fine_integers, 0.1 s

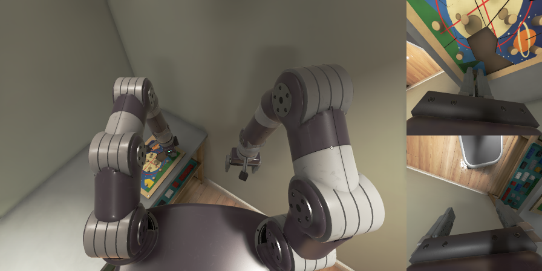R 327 -124 923, 0 0 -100, 0 100 0, 94. L 453 180 789, 5 -10 -99, 93 36 1, 11. Base. Camera 12 4 1609, 56 3 -83, 6 -100 0
32670,-12392,92256,5,-31404,2,9400,45261,17986,78892,17249,25028,-881,1057,0,0,0

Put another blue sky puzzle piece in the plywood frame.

32754,-12370,92240,2,-31405,5,9400,45251,17985,78607,17257,25047,-895,0,2,-3,-3
